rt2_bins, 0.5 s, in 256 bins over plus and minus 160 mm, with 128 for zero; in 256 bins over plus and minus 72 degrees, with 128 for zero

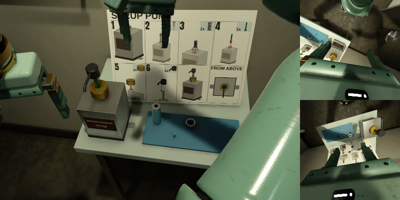R 475 -258 370, 1 0 -100, 26 96 0, 65. L 347 -39 337, 0 0 -100, 0 100 0, 110. Camera 74 -244 696, 61 -2 -79, -10 -99 -6

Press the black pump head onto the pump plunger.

0 124 119 129 128 128 128 104 128 128 128 128 128 128 0
